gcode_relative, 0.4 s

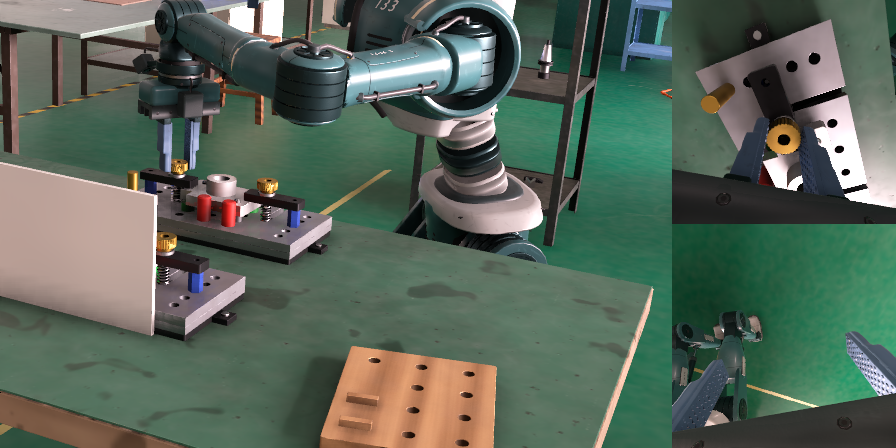R 269 -419 266, 0 0 -100, 0 -100 0, 110. L 444 137 92, 0 0 -100, -92 -38 0, 29. Base. Camera 571 1677 539, -23 -92 -33, -97 21 8

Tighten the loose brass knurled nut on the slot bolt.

T2 G91 G1 X0.0 Y-0.2 Z-0.1 A0.3 B-0.1 C-46.8 S0.1
